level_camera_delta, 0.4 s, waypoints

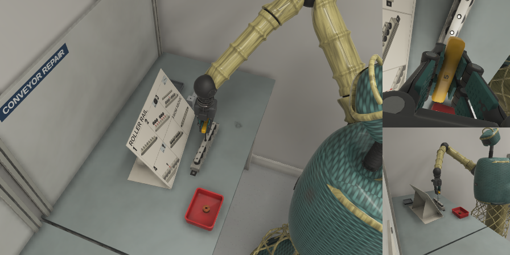R 35 1108 891, 1 100 3, 96 0 -27, 16. Base. Camera 2128, -2 78 62, 100 2 0

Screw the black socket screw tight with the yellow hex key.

R500492500501483500484 B500500500
